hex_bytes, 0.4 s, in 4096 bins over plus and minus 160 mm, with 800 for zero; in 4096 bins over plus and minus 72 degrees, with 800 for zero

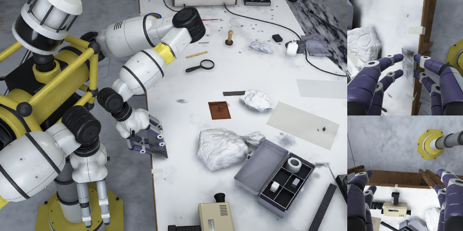R -236 1130 716, 0 100 0, -18 0 98, 202, tips 29 -117 235, 29 116 235, -29 116 235, -29 -116 235. L -47 1348 1114, 52 85 6, -84 53 -10, 31, tips 29 39 234, 29 -18 235, -29 -18 235, -29 34 235. Camera 1413, 2 72 69, 100 -3 0

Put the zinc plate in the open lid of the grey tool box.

8008008008008008000008008008008008008008008008008008008008077AC7CD800800800E34800800800800855801800849801800800800
